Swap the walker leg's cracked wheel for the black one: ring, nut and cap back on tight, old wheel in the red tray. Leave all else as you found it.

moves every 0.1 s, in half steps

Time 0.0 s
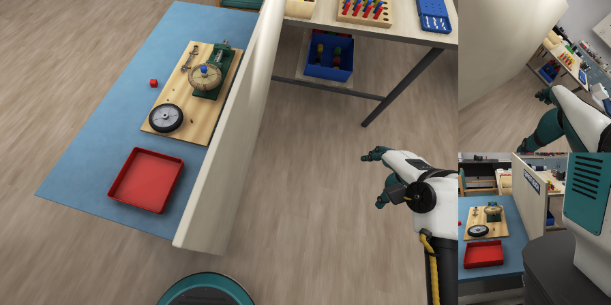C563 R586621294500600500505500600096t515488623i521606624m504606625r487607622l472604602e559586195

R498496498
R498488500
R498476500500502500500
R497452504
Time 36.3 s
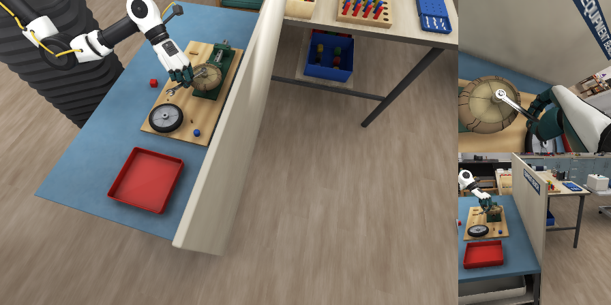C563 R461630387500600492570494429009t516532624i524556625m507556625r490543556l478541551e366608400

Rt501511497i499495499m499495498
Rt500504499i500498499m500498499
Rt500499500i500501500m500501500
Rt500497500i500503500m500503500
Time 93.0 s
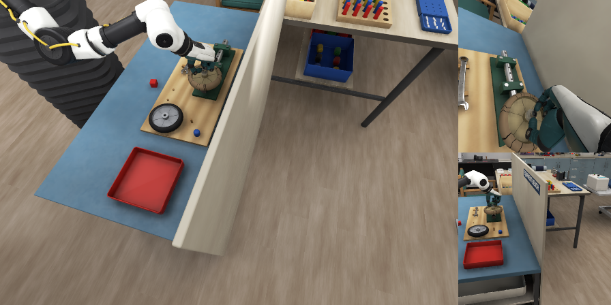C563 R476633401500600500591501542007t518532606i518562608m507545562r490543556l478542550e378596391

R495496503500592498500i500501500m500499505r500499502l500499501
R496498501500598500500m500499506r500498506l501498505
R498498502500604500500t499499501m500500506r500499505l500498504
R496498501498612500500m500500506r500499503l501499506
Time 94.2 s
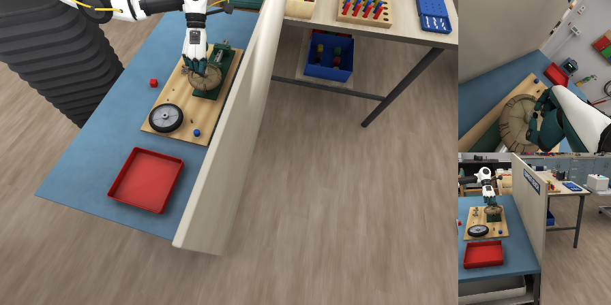C563 R476633402501600500484500401007t517531607i518563608m507543574r490541566l479539559e397588430

R495496503500536502500
R495494503500514500500
hold
hold
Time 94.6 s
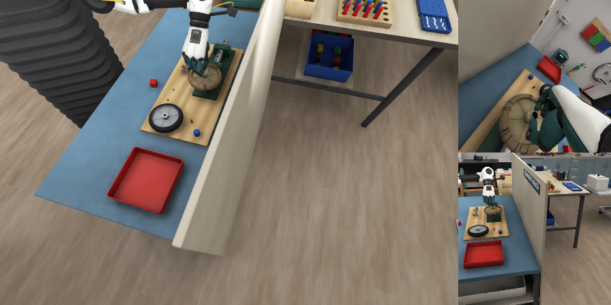C563 R475633402500600500473500404007t517531607i518563608m507543574r490541566l479539559e401581432

hold
hold
R498496502500498500500t500505500i500495500
R498496502500496500500
R496496499500494500500i500495500
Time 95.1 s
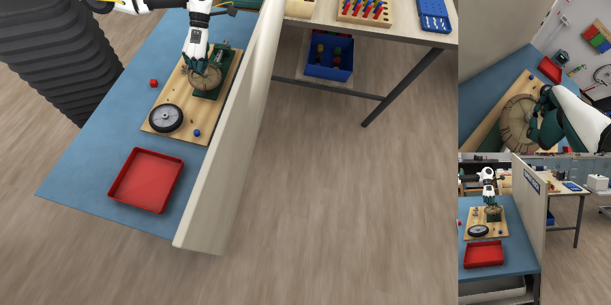C563 R475633402500600500475500403002t517534607i518559608m507543574r490541566l479539559e401581432

R496496499500490500500t500498499i500499499
R498496500500468500500t501503497i501495497m500500499r500500499l500500499
R498496500500444500500t501509495i502491495m500500497r500500497l500500497
R496496499500432500500t501512494i502488494l501500497
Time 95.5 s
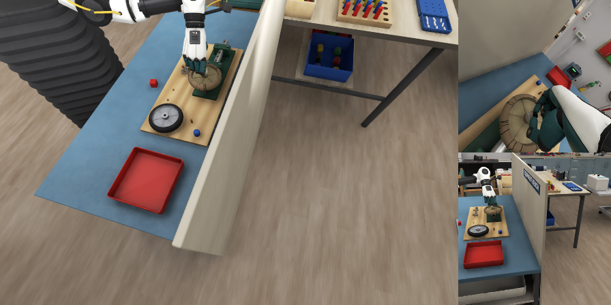C563 R475633402500600500503500400002t518534606i519558607m507543572r490541564l478539557e395590429

R498496500500416500500i502489494m500500497r500500497
R498498498500400500500t501513493i502488494m500500497r500500497l501501498
R498498498500392498500m500500497l500500498
R498498498500388500500t502514493m500500497r500500497l500500498
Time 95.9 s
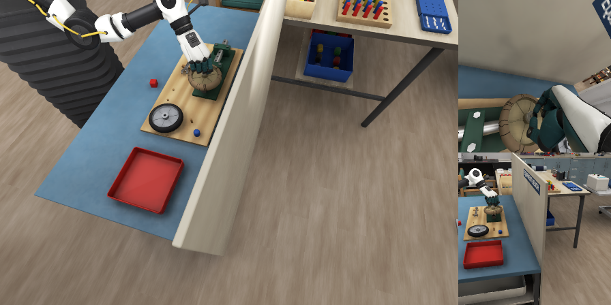C563 R476633401500600500569500428001t518534606i518558608m507543568r490541560l479540555e382603419

R498498500500388500500m500500497l500500498
R498498500500390500500m500500497r500501497l500501498
R500498500500392500500
R500498500502396500500i503487493m500501498l500501498
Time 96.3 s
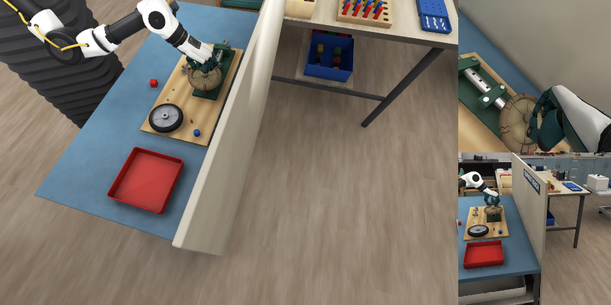C563 R476633401500600499600500500001t518534607i518558608m507543565r490541557l479541552e374604401

R498498500502422498500r499501498
R498498500502464498500
Rm500501499r500501499l500501499
hold
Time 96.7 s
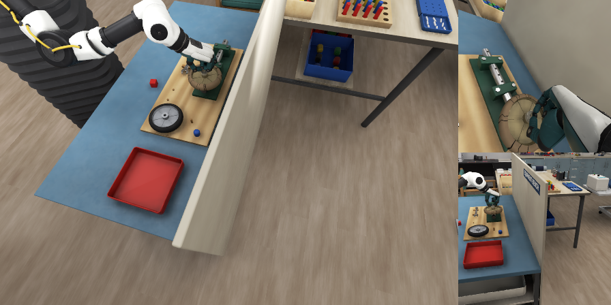C563 R477632401501600500597500525002t518534607i518558608m507545563r490542556l478542551e375600393

Rt501512493i503488493r500501500
R496498499500504500500t500506497i501494497
R496498501500506500500t500499500i497500500r500499500l500499500
R496498501500532502500t501497501i495503500r500499500
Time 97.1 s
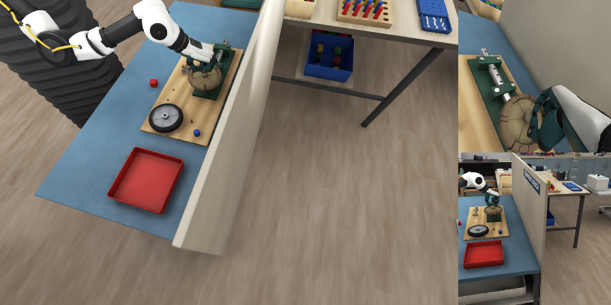C563 R476633401500600500598500521003t517534606i519559609m507545563r490542556l478541551e374600393

R496498499500570502500t501495501i498504500
R496498501500596500500
R495496503500608498500t500499500
R495496503498612498500i500502499m500499503r500499502l501500501
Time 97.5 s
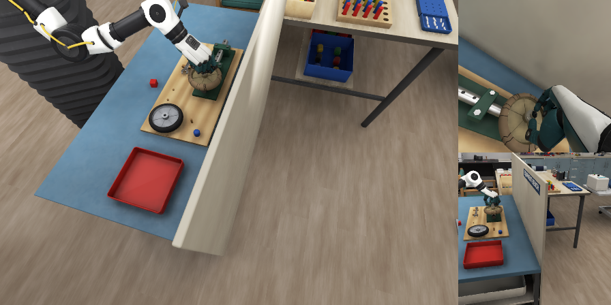C563 R476633401500600501588500453008t518531607i518562609m507545563r490542556l478541551e375605407

R497496504498612500500i500501499m500498507r500499504l501499505
R497496504498612500500m500498508l501499504
R497494504498612502500m499500506r500499506l501498504
R497494504498604502500m499500504l500499504
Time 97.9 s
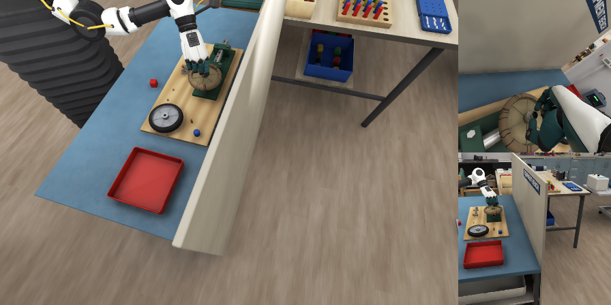C563 R475633401500600500526500403007t518531607i518563608m506543572r490540562l479539556e387599424

R497492504498586500500r500500504
R497494504500572500500t500500499r500500502l500500502
R497494504500562500500r500500502l501500502
R495494503500540500500m500501501
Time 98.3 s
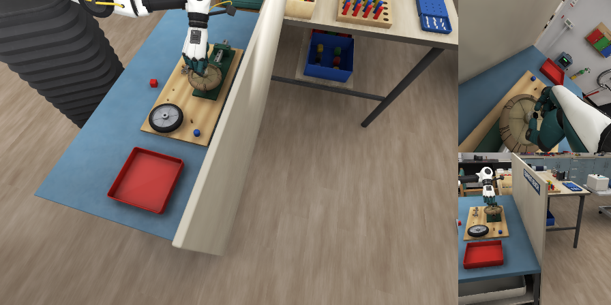C563 R476633402500600500476500403007t518531606i518563608m506543573r490540565l479539559e400584431

Rl500500501
hold
hold
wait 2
R498496502500498500500t500505500i501495500
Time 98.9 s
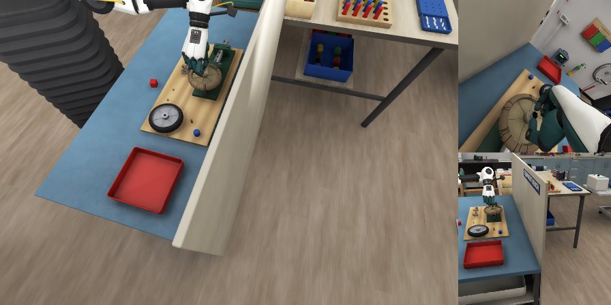C563 R475633402500600500473500404008t518531606i518563608m506544574r490540566l479539560e401581432

R498496502500496500500
R496496501500496500500i500495500
R496496499500490500500t500497500i500495500
R496496499500468500500t500499499i500498499
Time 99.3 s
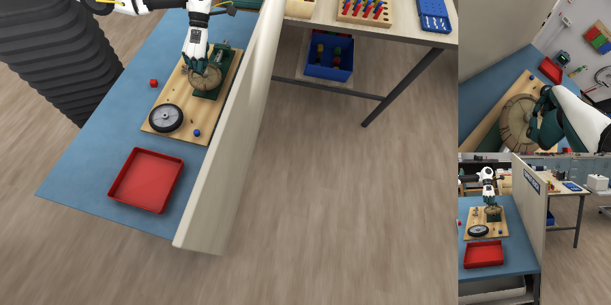C563 R475633402500600500477500403003t518533607i518559608m506544574r490540566l479539560e400583431

R498496500500442500500t500503498i501497497m500500498r500500498l501501498
R498496500500428500500t500506497i501496496m500500497r500500497
R498496500500414498500m500500497r500500497l501500497
R498496498500400498500t500506498i500494498m500500497r500500497l500500497
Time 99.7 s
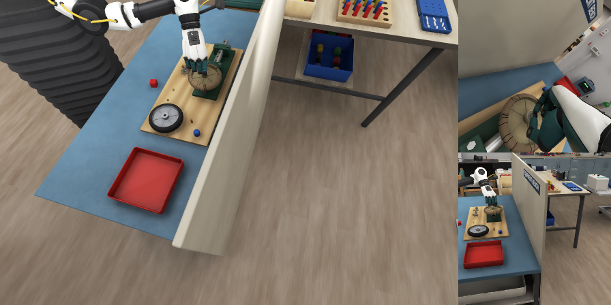C563 R475633402500600501528501404002t518534606i519558607m506544571r490540563l479539557e388597425

R498496498498394500500i501494498m500500497r500500497
R498496498498392500500m500500497r500500497l500500498
R500498500500390500500m500500497r500500497l501501498
R500498500500398500500
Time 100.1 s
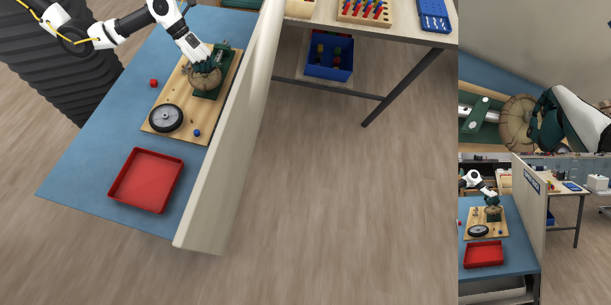C563 R476633401500600499588500452002t517534606i519558608m506544567r490540560l479540554e376605410

R498494502502436498500m500500497r500501497l500501498
R498492502502478500500
R498490502m500500497l500501498
R498488502
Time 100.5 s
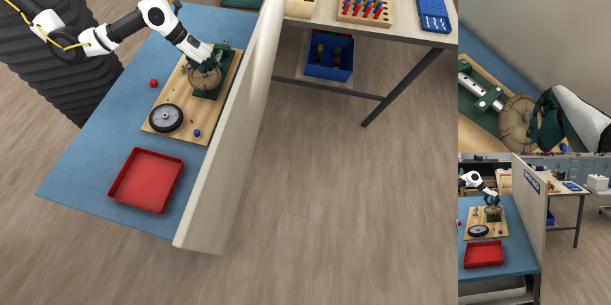C563 R476632401500600499598500479001t517534606i519558608m506544564r491541557l479541552e375604403

R498484500m500501498r499501499l500501499
R498480500
R498476500
R498474500r500502499
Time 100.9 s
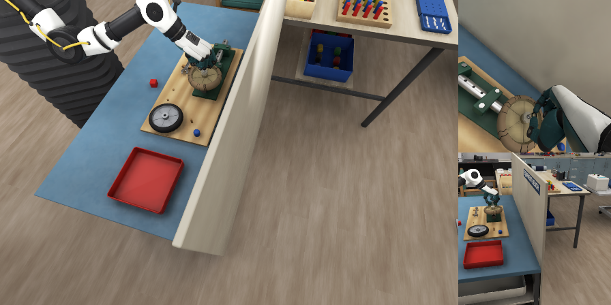C563 R476629401500600500598500479002t517534606i519558608m506545562r490542556l478542551e375604402

hold
R498490502
hold
R498496502
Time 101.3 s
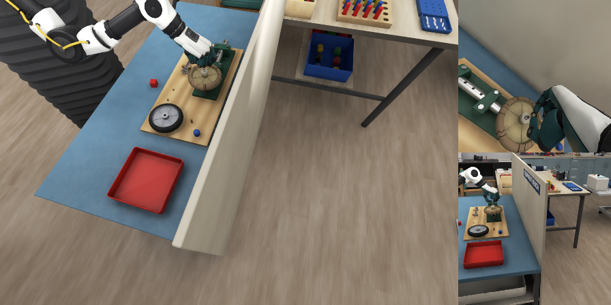C563 R476627401500600500598500479002t517534606i519558608m506545562r490543555l478542551e376603402

R496496501500498500500
R485494506500492500500
R470492511500484498500
R442498521500470498500
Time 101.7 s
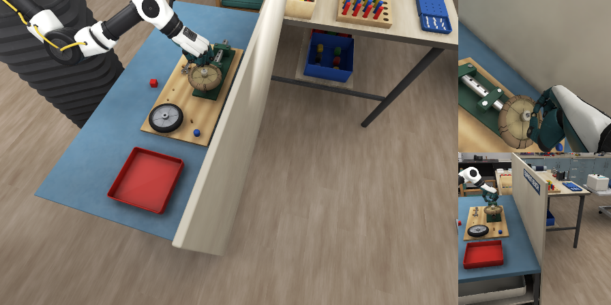C563 R473626402500600500599500485002t517534606i519557608m506545562r490543555l478542551e373604399

R416510528500456500500
R399530534500448502500
R394552537500444502500
R407576533502452500500
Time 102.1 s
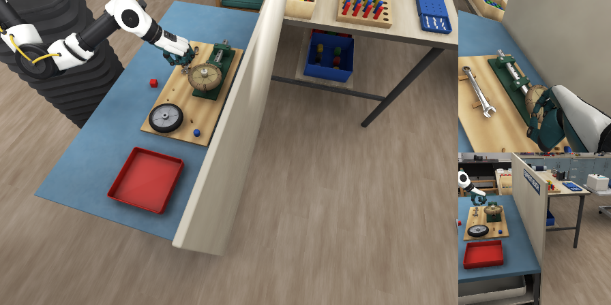C563 R454633409500600499598500520002t517534606i519557608m506545562r490543555l478542551e355605385

R426594528502462500500
R454594519502474500500
R476584512502486500500
R489560506
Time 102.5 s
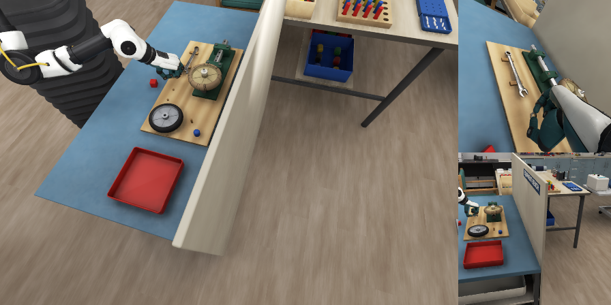C563 R443652413500600500592500539002t517534606i519557608m506545562r490543555l478542551e343609385

R495536503500498500500
R498520502
R500512502
R500506502
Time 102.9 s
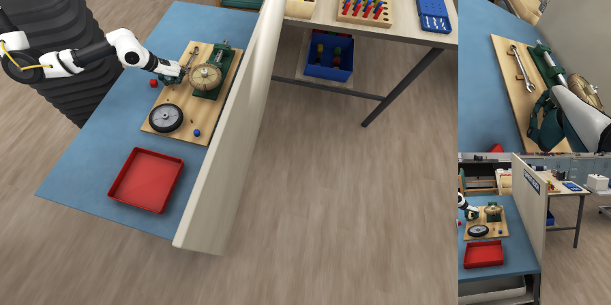C563 R443658413500600500592500540002t517534606i519557608m506545562r490543555l478542551e342610387

hold
hold
Rt501503499i500497499
Rt501500500i500499500
